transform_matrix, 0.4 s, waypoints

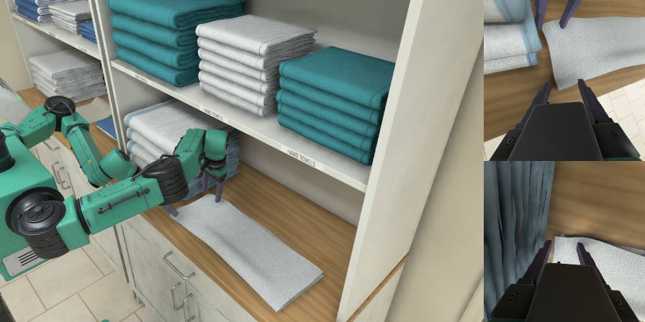R 582 -77 26, 2 19 -98, 11 -98 -19, 51. L 432 -57 33, 46 -37 -81, -22 -93 30, 55. Camera -37 -865 810, 58 60 -55, 72 -69 0
right matrix: 0.994 0.107 0.015 0.582 0.102 -0.977 0.188 -0.077 0.035 -0.186 -0.982 0.026; gripper: 0.051
left matrix: 0.858 -0.219 0.464 0.432 -0.040 -0.930 -0.366 -0.057 0.512 0.296 -0.807 0.033; gripper: 0.055

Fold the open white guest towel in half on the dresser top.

right matrix: 0.995 0.100 0.021 0.582 0.095 -0.980 0.173 -0.083 0.038 -0.170 -0.985 0.048
left matrix: 0.859 -0.217 0.463 0.420 -0.038 -0.930 -0.365 -0.047 0.510 0.296 -0.808 0.074
